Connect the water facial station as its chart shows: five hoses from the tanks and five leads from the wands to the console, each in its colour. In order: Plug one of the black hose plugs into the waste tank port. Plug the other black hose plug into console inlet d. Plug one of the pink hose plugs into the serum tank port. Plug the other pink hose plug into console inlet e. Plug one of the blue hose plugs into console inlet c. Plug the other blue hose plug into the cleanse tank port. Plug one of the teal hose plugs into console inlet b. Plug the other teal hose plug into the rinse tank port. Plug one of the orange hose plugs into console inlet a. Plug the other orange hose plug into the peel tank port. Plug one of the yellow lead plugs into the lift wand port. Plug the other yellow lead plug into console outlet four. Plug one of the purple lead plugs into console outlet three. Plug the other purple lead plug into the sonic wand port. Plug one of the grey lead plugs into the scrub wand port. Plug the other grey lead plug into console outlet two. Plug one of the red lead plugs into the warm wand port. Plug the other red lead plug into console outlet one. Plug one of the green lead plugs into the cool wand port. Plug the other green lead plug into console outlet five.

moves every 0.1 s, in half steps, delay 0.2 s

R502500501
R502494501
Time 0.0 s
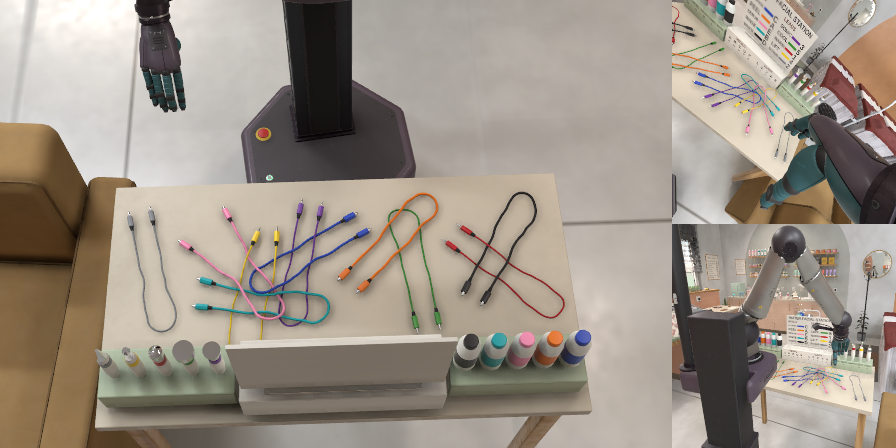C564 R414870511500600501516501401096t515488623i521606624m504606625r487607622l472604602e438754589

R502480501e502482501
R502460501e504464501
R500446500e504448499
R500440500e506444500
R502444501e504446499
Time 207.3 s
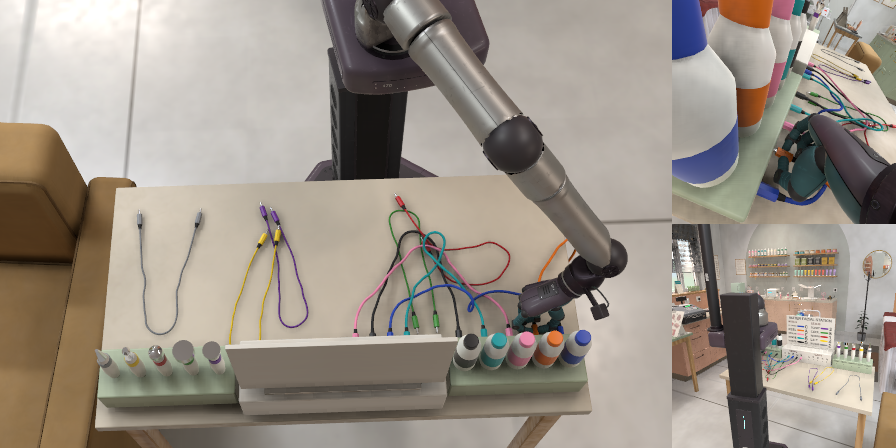C564 R596938402502595468400501497002t517535606i518557608m506545563r490544556l478542551e569824447

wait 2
R498496495
R498496493
R498494489
R499494485
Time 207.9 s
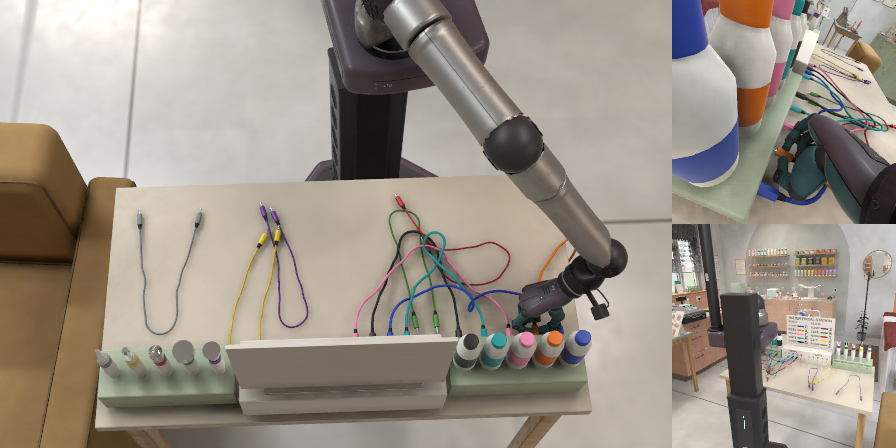C564 R596938402502595468400501497002t518535606i519557608m506545563r490544556l478542551e569824447

R500494483
R501494479
R501494479
R501494479
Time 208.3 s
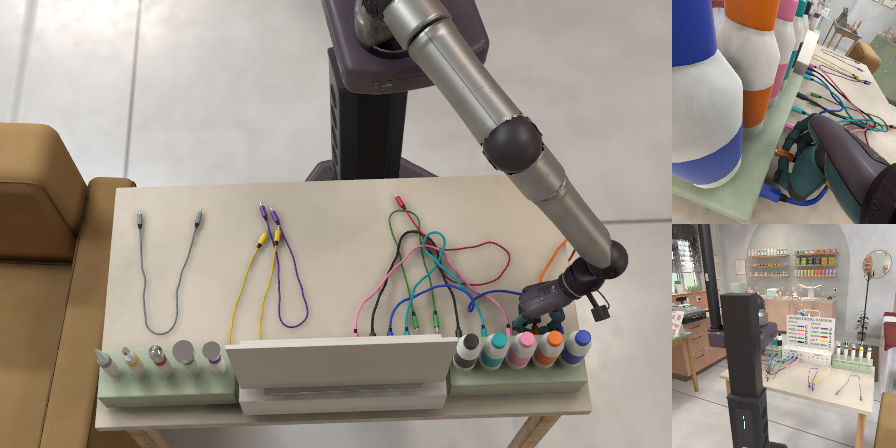C564 R596938401502595468400501497002t517535606i518557608m506545563r490544556l478542551e569825447

hold
hold
R501496490
R499496496
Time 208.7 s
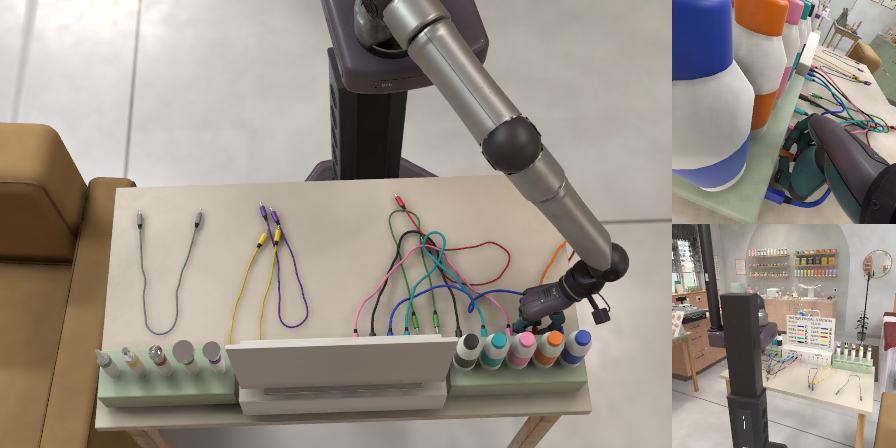C564 R596937400501595468400501497001t516535605i518557608m506545563r490544556l478542551e569826447

R499496502
R498498506
R498498506
hold
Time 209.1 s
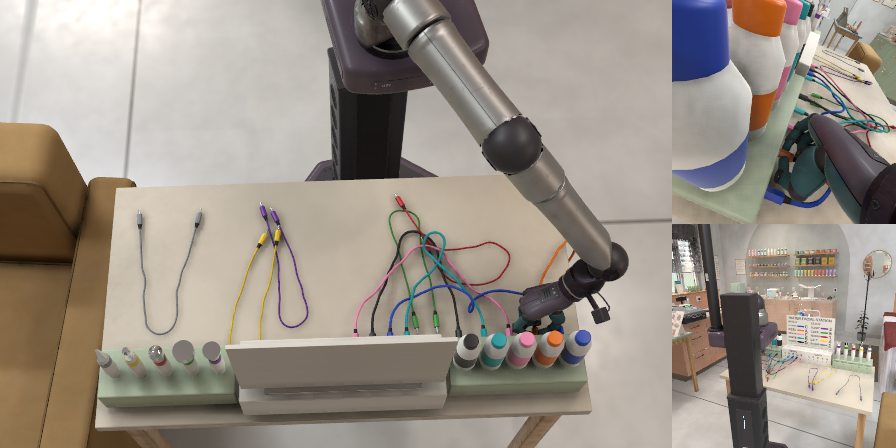C564 R596937400502595468400501497001t517535605i519557608m506545563r490544556l478542551e569825447

Rt503519488
R499498504t502515491i503484490m500500499
Rt501511494i502488493r500500499l500501499
Rt501508496i502491495
R500498506t501509496i501490494
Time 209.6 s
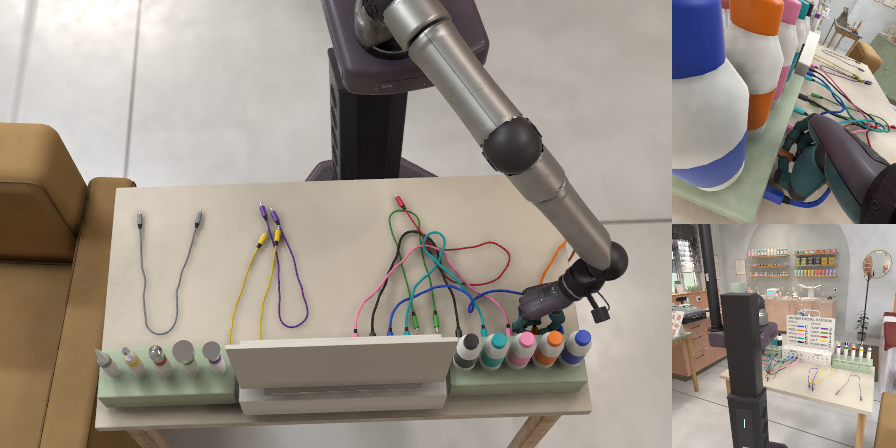C564 R596937400502595468400501497002t517535606i519557608m506545562r490544556l478542551e569825446

R498498512t501511494i501487492l501499500
R497498520t501513492i501486490m500500501r500500501
R497498527t501516491i504484490
R496498528t501518489i504483488
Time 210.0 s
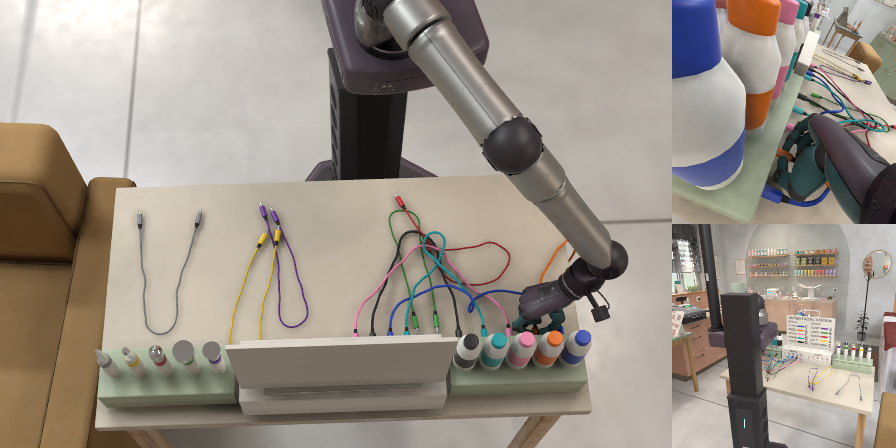C564 R596937400502595468400501497002t518534606i518557608m506545562r490544555l478542550e569824447

Rt501520487i504481486
hold
Rt500516490i503484489m500500499r500500499
Rt500511494i503488493l500501500
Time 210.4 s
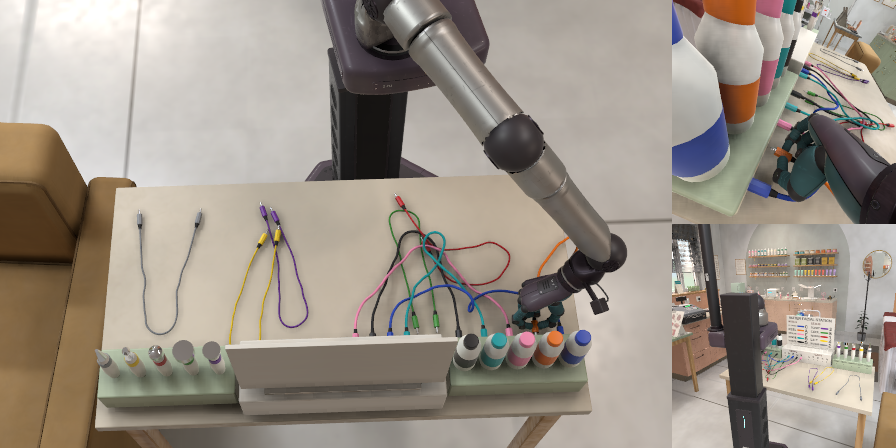C564 R596937404502595468400501497002t518535606i518557608m506545563r490544556l478542550e569823446

Rt499508496i501491495
Rt500508495
hold
hold
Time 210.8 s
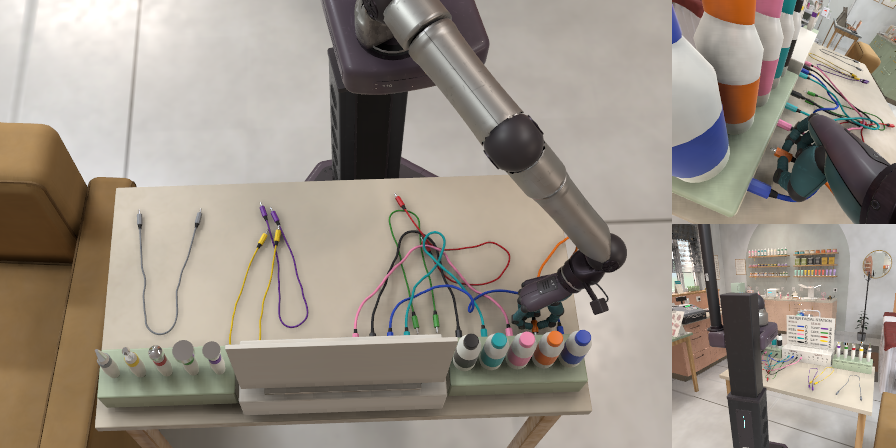C564 R596937404502595468400501497002t518534606i518557608m506545562r490544555l478542550e569823446

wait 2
R497488516e508482503
R498478531e509466503
R505462544e511452504
R514446551
